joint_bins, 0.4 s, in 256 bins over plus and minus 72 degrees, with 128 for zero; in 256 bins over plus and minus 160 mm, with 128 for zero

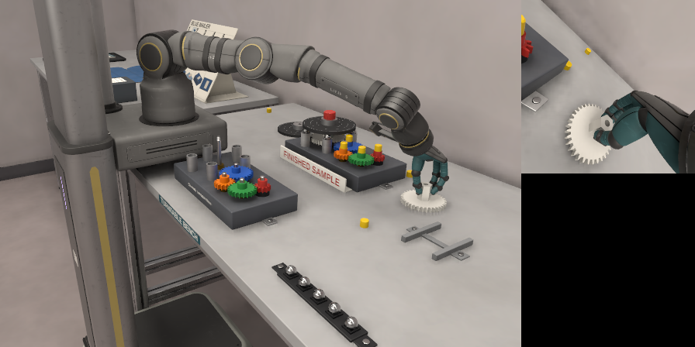R joints 58 82 -19 26 57 56 -72, 431 -512 35, 0 0 -100, 98 -19 0, 17, tips 13 23 104, 18 55 105, 4 52 105. Torso joints 575. Base. Camera -338 -1098 457, 48 78 -40, 85 -52 0

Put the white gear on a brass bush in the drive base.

127 124 128 133 128 128 127 6 128 128 128 129 127 127 128 127 128 128 128 128 128
